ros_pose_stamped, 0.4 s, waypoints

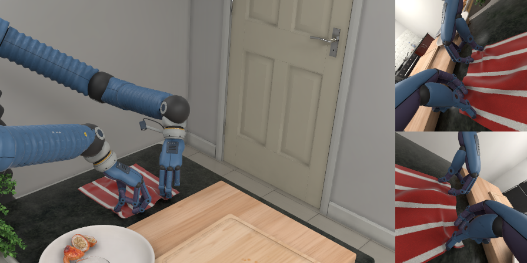R 629 -254 931, -4 1 -100, 100 0 -4, 35, tips 15 15 145, 23 65 141, 6 65 141, -9 32 69. L 734 -149 930, 0 4 -100, 1 100 4, 35, tips 15 -16 145, 23 -66 142, 7 -65 141, -9 -32 68. Camera 818 -1485 1777, 0 90 -44, 100 2 3
right_pose: {position: {x: 0.6286, y: -0.2543, z: 0.9305}, orientation: {x: -0.708, y: -0.706, z: 0.010, w: 0.015}}
right_gripper: {position: 0.0346}
right_thumb: {thumb_x: 0.0151, thumb_y: 0.0153, thumb_z: 0.1446}
right_index: {index_x: 0.0232, index_y: 0.0650, index_z: 0.1415}
right_middle: {middle_x: 0.0064, middle_y: 0.0649, middle_z: 0.1412}
right_ring: {ring_x: -0.0088, ring_y: 0.0320, ring_z: 0.0686}
left_pose: {position: {x: 0.7345, y: -0.1488, z: 0.9302}, orientation: {x: -0.004, y: -1.000, z: -0.020, w: 0.001}}
left_gripper: {position: 0.0349}
left_thumb: {thumb_x: 0.0145, thumb_y: -0.0155, thumb_z: 0.1447}
left_index: {index_x: 0.0234, index_y: -0.0659, index_z: 0.1415}
left_middle: {middle_x: 0.0065, middle_y: -0.0650, middle_z: 0.1413}
left_ring: {ring_x: -0.0085, ring_y: -0.0319, ring_z: 0.0685}

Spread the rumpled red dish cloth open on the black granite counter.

right_pose: {position: {x: 0.6259, y: -0.2573, z: 0.9290}, orientation: {x: -0.708, y: -0.706, z: 0.010, w: 0.014}}
right_gripper: {position: 0.0387}
right_thumb: {thumb_x: 0.0150, thumb_y: 0.0126, thumb_z: 0.1440}
right_index: {index_x: 0.0240, index_y: 0.0678, index_z: 0.1420}
right_middle: {middle_x: 0.0064, middle_y: 0.0679, middle_z: 0.1418}
right_ring: {ring_x: -0.0088, ring_y: 0.0313, ring_z: 0.0708}
left_pose: {position: {x: 0.7371, y: -0.1459, z: 0.9286}, orientation: {x: -0.003, y: -1.000, z: -0.020, w: 0.001}}
left_gripper: {position: 0.0387}
left_thumb: {thumb_x: 0.0151, thumb_y: -0.0122, thumb_z: 0.1438}
left_index: {index_x: 0.0235, index_y: -0.0680, index_z: 0.1421}
left_middle: {middle_x: 0.0065, middle_y: -0.0678, middle_z: 0.1419}
left_ring: {ring_x: -0.0085, ring_y: -0.0312, ring_z: 0.0705}
